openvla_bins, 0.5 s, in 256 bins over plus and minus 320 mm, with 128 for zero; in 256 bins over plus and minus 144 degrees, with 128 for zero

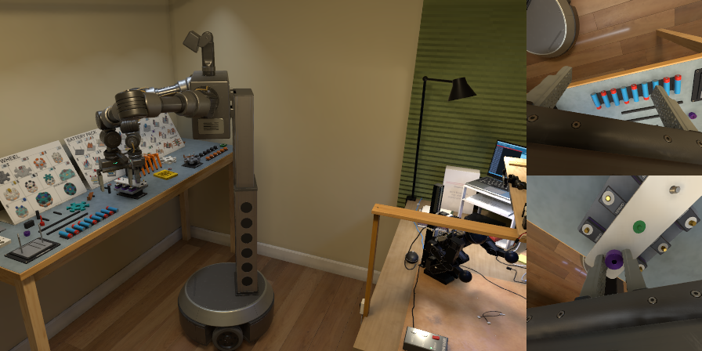R -640 19 2170, 0 93 36, -44 -33 83, 24. L -625 41 1815, 0 93 36, -79 22 -57, 110. Base. Camera 900, 0 -93 -36

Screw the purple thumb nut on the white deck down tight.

128 128 128 128 179 148 0 128 128 128 128 128 128 255 128 128 128
